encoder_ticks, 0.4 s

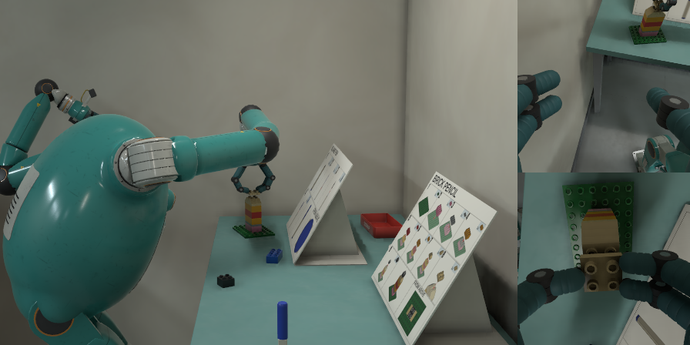R joints 120 11 -64 67 85 -99 81, 472 164 125, 2 1 -100, 100 -1 2, 25, tips 0 -23 130, 12 19 131, -12 19 131. L joints -35 22 129 135 -35 96 -108, 88 410 305, 80 -15 -58, -18 -98 0, 72, tips 0 45 145, 12 -44 147, -12 -44 147. Torso joints 379. Base. Camera -225 -1792 548, 34 93 -17, 94 -34 -1
3415,2174,1315,2811,3018,926,2975,25,0,-23,130,12,19,131,-12,19,131,1644,2293,3514,3587,1648,3141,824,72,0,45,145,12,-44,147,-12,-44,147,379,0,0,2048

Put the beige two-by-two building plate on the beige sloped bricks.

3408,2167,1311,2810,3009,935,2973,10,0,-17,127,12,15,129,-12,15,129,1644,2293,3514,3587,1648,3142,824,72,0,45,145,12,-44,147,-12,-44,147,379,0,0,2048
